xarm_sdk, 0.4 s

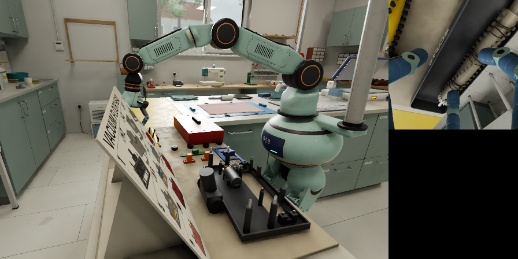R 689 -128 81, 13 0 -99, 99 -1 13, 68, tips 0 -42 146, 37 21 147, -36 21 147. Base. Camera 690 705 353, -30 -90 -33, -95 31 2
arm.set_servo_cartesian([689.2, -127.7, 80.9, 172.3, 0.1, 89.6])
arm.set_gripper_position(407)
arm.move_thumb(0.0, -42.0, 146.4)
arm.move_index(36.5, 20.9, 146.7)
arm.move_middle(-36.4, 20.9, 146.6)
base.move(0.0, 0.0, 0.0)

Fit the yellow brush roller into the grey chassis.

arm.set_servo_cartesian([627.9, -125.7, 81.5, 177.0, 0.1, 90.2])
arm.set_gripper_position(416)
arm.move_thumb(0.0, -42.6, 146.4)
arm.move_index(37.4, 21.5, 146.8)
arm.move_middle(-37.3, 21.5, 146.6)
base.move(-0.1, 0.1, 0.0)
